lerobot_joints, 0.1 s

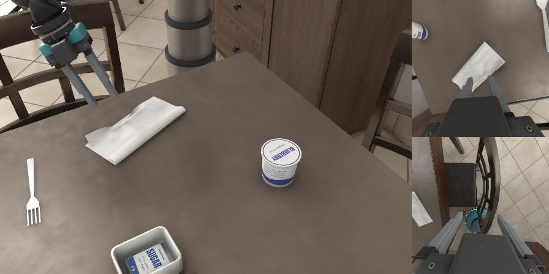R joints 94 16 -100 92 -86 81 -104, 400 20 1015, 0 0 -100, 0 -100 0, 80. L joints 26 40 -27 81 35 -112 85, 345 370 849, -29 25 -92, 90 -24 -35, 34. Torso joints 325. Camera 433 1040 1338, -30 -66 -68, -90 44 -2
{"right_j1.pos": 94.1, "right_j2.pos": 15.6, "right_j3.pos": -99.8, "right_j4.pos": 92.0, "right_j5.pos": -86.3, "right_j6.pos": 81.2, "right_j7.pos": -104.2, "right_grip.pos": 100, "left_j1.pos": 26.3, "left_j2.pos": 40.1, "left_j3.pos": -26.6, "left_j4.pos": 81.2, "left_j5.pos": 34.9, "left_j6.pos": -111.9, "left_j7.pos": 85.0, "left_grip.pos": 42, "t1.pos": 324.6}

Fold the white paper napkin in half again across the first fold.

{"right_j1.pos": 94.1, "right_j2.pos": 15.6, "right_j3.pos": -99.8, "right_j4.pos": 92.0, "right_j5.pos": -86.3, "right_j6.pos": 81.2, "right_j7.pos": -104.2, "right_grip.pos": 100, "left_j1.pos": 24.8, "left_j2.pos": 41.1, "left_j3.pos": -21.6, "left_j4.pos": 81.0, "left_j5.pos": 36.2, "left_j6.pos": -109.8, "left_j7.pos": 89.3, "left_grip.pos": 42, "t1.pos": 324.6}
